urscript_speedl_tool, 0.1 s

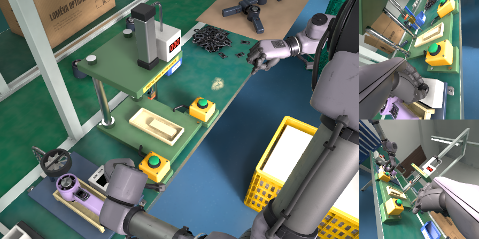R 238 656 793, -62 79 -1, -76 -59 -27, 0, tips 30 74 65, 19 32 118, 5 44 74, -11 40 66, -27 38 60. L -155 765 418, -20 98 -4, 20 0 -98, 13, tips 15 -32 125, 22 -61 125, 5 -59 125, -11 -40 66, -27 -37 59. Base. Camera 838, 0 75 66, 100 0 0

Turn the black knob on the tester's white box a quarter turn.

speedl(in_tool([0.000, 0.000, 0.000, 0.00, 0.00, 0.00]), a=5) # right
rq_move(255) # right
set_thumb([0.010, 0.020, -0.010]) # right
set_index([0.000, 0.000, 0.000]) # right
set_middle([0.000, 0.000, 0.000]) # right
set_ring([0.000, 0.000, 0.000]) # right
set_little([0.000, 0.000, 0.000]) # right
speedl(in_tool([0.000, -0.003, 0.004, 0.10, -0.01, 0.48]), a=5) # left
rq_move(255) # left
set_thumb([0.000, -0.015, 0.000]) # left
set_index([-0.002, 0.017, 0.000]) # left
set_middle([0.000, 0.015, 0.000]) # left
set_ring([0.000, 0.000, 0.000]) # left
set_little([0.000, 0.000, 0.000]) # left
set_base([0.000, 0.000, 0.00])
